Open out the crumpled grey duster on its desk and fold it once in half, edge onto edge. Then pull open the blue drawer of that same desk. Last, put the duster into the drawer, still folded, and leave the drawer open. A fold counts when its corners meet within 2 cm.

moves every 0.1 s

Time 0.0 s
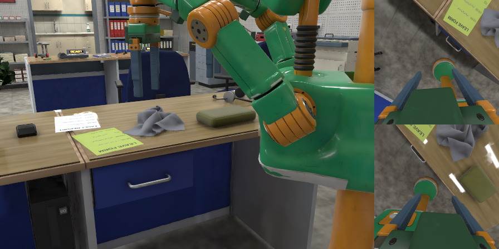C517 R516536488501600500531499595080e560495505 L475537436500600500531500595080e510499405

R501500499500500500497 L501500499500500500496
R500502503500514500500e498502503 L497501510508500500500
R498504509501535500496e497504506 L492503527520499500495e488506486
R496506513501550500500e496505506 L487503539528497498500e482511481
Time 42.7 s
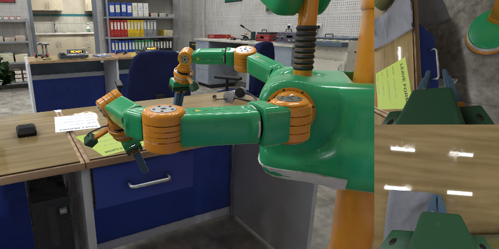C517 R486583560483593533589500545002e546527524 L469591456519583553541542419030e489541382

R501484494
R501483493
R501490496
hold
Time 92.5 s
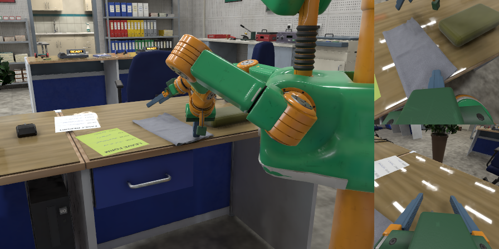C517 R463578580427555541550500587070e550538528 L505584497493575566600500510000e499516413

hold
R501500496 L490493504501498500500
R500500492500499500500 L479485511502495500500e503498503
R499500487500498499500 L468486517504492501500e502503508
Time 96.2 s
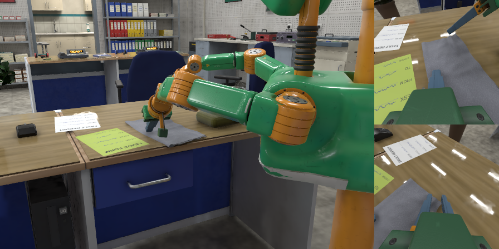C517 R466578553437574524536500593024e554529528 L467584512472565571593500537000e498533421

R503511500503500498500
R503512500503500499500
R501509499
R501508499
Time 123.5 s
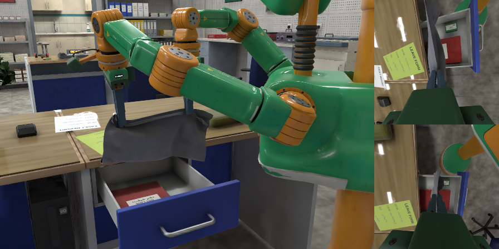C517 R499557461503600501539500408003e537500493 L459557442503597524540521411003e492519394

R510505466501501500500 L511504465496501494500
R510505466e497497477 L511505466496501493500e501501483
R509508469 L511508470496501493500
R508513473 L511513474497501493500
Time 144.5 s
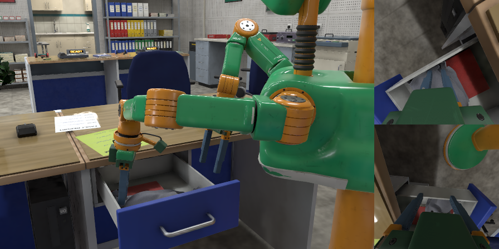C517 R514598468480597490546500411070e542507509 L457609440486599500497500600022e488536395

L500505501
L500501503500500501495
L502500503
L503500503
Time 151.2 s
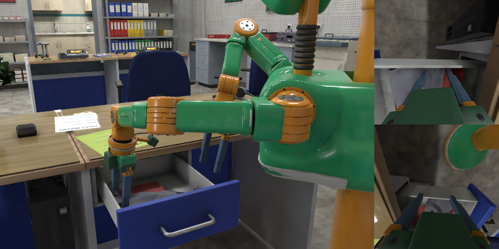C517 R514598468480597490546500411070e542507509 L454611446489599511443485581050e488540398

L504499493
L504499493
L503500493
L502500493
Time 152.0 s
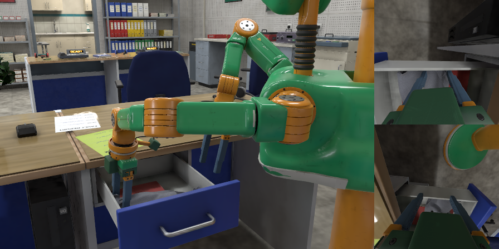C517 R514598468480597490546500411070e542507509 L455612441489599511443485581050e488539392

hold
hold
L502499498
hold
L501499501
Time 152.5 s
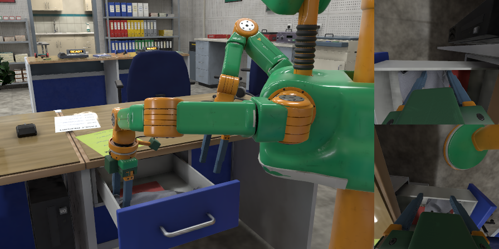C517 R514598468480597490546500411070e542507509 L455611441489599511443485581050e488539391

L500499505
L500499507
L499499508
L499499507
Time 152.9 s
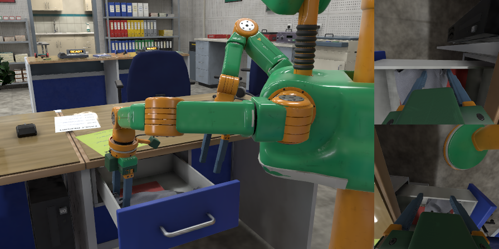C517 R514598468480597490546500411070e542507509 L455611444489599510443485581050e488539395

L500499507
L500499504
hold
hold
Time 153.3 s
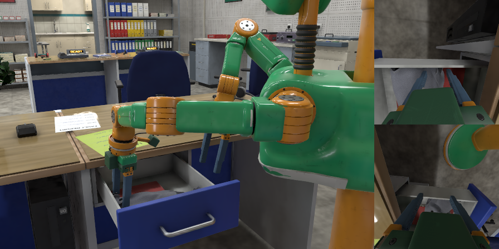C517 R514598468480597490546500411070e542507509 L455611446489599510443485581050e488540397

R501493499500500500503e505502505 L501490499
R502485499500500500504e510503510 L501479499500500500503
R502482499 L501474500
R502482500 L501473499499501501510
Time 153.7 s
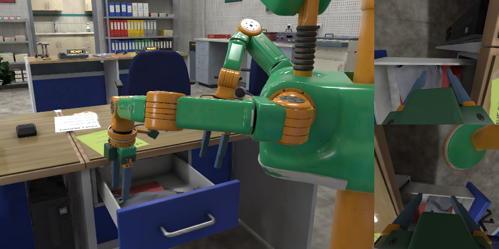C517 R514593468480597490546500411074e545507512 L454604445489599510443485581050e488536396

R502480500501500498500 L500470496497503502500
R503479499502500497504 L498466492495505503520
R505477499502500496500 L496463490492508504500e505478506
R506476499503500495500 L495461488491509504510
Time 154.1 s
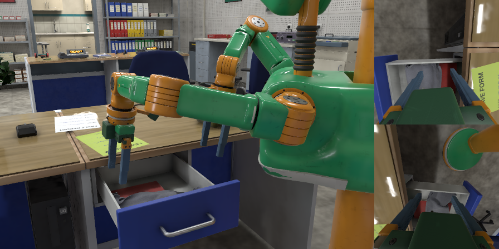C517 R515584468483598492545501411078e549504512 L453590443485599505450488586070e490529396

R506475499503500494500 L495460487490510505500
R506477499503500494500 L495462487490509505500
R504486499 L498476492494506503500
R502495499 L500492497
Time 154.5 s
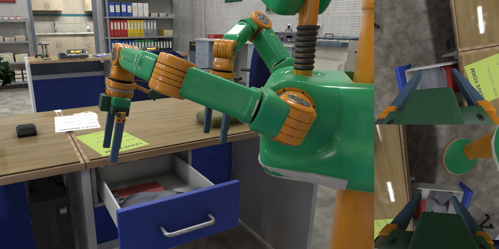C517 R516575468490599496545501411078e550502510 L451575438479598496462496592080e492521398

hold
hold
hold
hold
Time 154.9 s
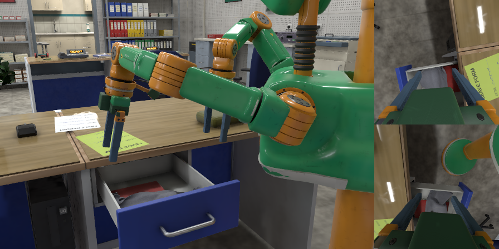C517 R516575468490599496545501411078e550502510 L451575438479598495462496593080e492521398

hold
hold
hold
hold
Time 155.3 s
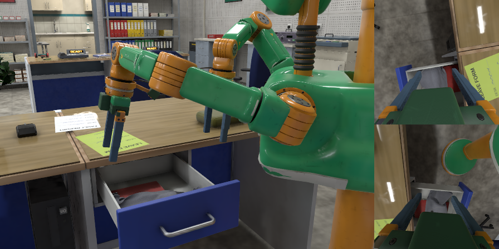C517 R516575468490599496545501411078e550502510 L451575438479598495462496593080e492521398

hold
hold
hold
hold
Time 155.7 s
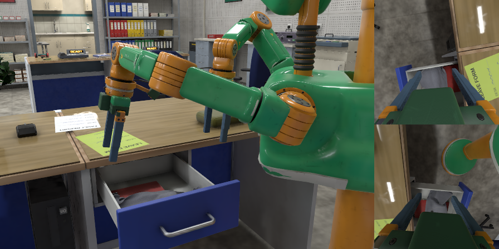C517 R516575468490599496545501411078e550502510 L451575438479598495462496593080e492521398

done
